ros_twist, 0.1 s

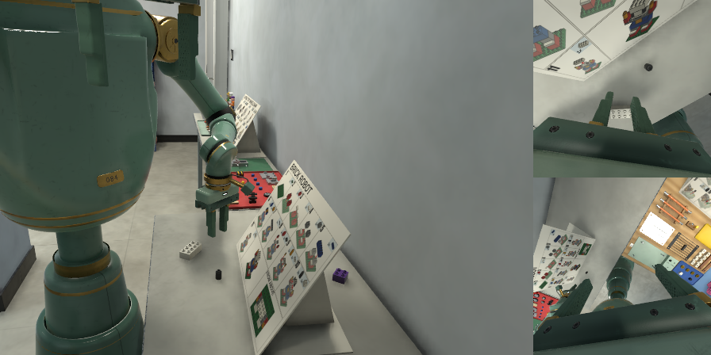R 451 -147 528, 0 0 -100, 0 -100 0, 110. L 225 240 99, 0 0 -100, -7 -100 0, 31. Base. Camera 797 -432 567, -51 79 -34, 83 55 6

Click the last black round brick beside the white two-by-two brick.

right_twist: {linear: {x: 0.000, y: 0.000, z: 0.000}, angular: {x: 0.00, y: 0.00, z: 0.00}}
right_gripper: {position: 0.110}
left_twist: {linear: {x: 0.136, y: -0.119, z: -0.065}, angular: {x: 0.00, y: 0.01, z: 0.25}}
left_gripper: {position: 0.032}
cmd_vel: {linear: {x: 0.000, y: 0.000}, angular: {z: 0.00}}
